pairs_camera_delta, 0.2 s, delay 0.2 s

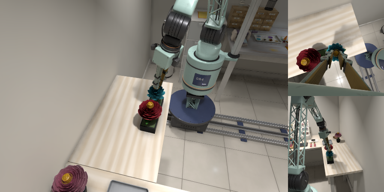R 77 -70 914, -15 60 78, 63 -55 55, 24. Base. Camera 788, 0 -71 -70

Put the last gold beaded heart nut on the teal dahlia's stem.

position x=-3 y=+3 z=-1 rotation rx=-0.3 ry=+12.1 rz=+12.3 grip=-6
